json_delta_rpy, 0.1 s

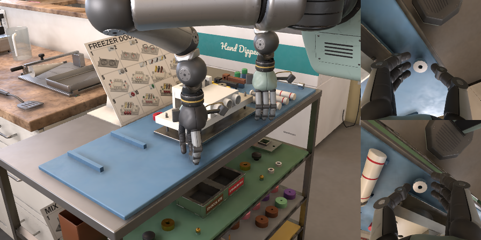R 370 -142 37, 0 0 -100, -65 76 0, 43, tips 0 -31 145, 23 30 147, 0 30 147, -23 29 147. L 376 211 37, 0 0 -100, -76 64 0, 43, tips 0 31 145, 23 -30 146, 0 -29 147, -23 -30 146. Base. Camera -231 930 566, 61 -67 -42, -75 -66 -4

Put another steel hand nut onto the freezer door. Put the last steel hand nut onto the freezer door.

{"right": {"position": {"x": -0.4, "y": 0.2, "z": -1.1}}, "left": {"position": {"x": 0.2, "y": 0.1, "z": -1.2}}}
